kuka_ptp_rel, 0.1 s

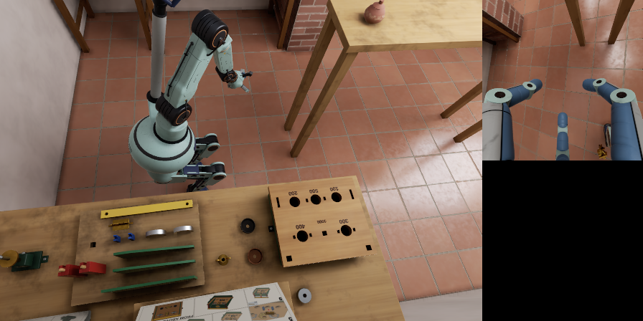R joints -33 14 140 16 -21 139, 369 253 682, 48 32 -82, -43 -73 -54, 72, tips 0 -44 146, 38 22 147, -38 22 147. Torso joints 50. Base. Camera 29 -750 1870, 17 40 -90, 97 -24 7

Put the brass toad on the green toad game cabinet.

PTP_REL {A1 -0.07, A2 -0.20, A3 0.13, A4 0.26, A5 0.01, A6 -0.22}
GRIP(71.8)
SET_torso({t1 -4.0})
